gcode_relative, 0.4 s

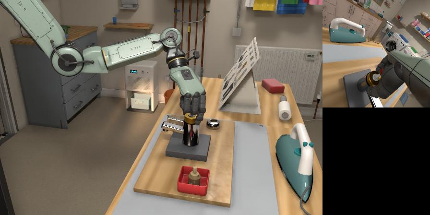R 681 -44 148, -1 0 -100, 38 -92 0, 37, tips 20 18 149, 19 95 150, 8 53 87, -13 48 78. Base. Camera 521 -963 607, 6 91 -42, 100 -6 0

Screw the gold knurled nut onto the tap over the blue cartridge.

G91 G1 X0.0 Y-0.1 Z0.3 A0.3 B0.2 C32.0 S37.5
M100 (middle) 0.0 -0.8 1.3
M100 (ring) 0.0 0.1 1.1
